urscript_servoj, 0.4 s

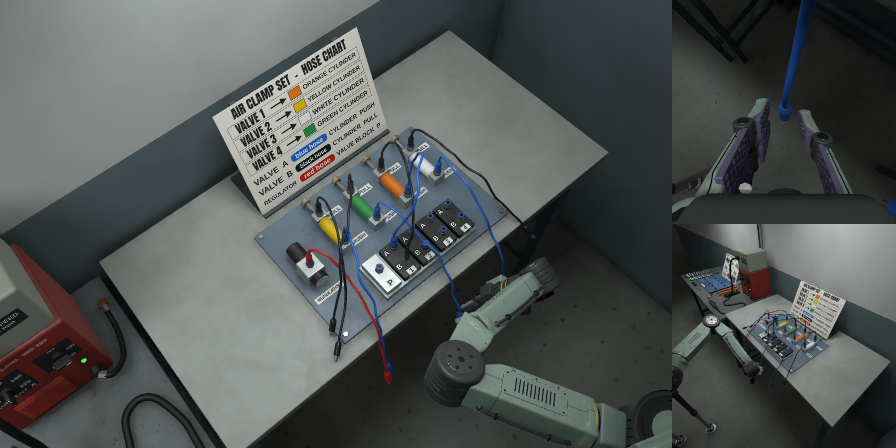R joints -57 98 110 125 -65 -94 -129, 650 114 737, 17 51 -84, 86 -49 -13, 31. Torso joints 620. Base. Camera 185 543 2236, 48 -12 -87, -32 -95 -5
servoj([-1.0010, 1.7163, 1.9251, 2.1814, -1.1274, -1.6390, -2.2440])
rq_move(188)
set_torso([0.620])
set_base([0.000, 0.000, 0.0000])

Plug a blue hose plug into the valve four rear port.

servoj([-1.0062, 1.7064, 1.9411, 2.1715, -1.1065, -1.6254, -2.2372])
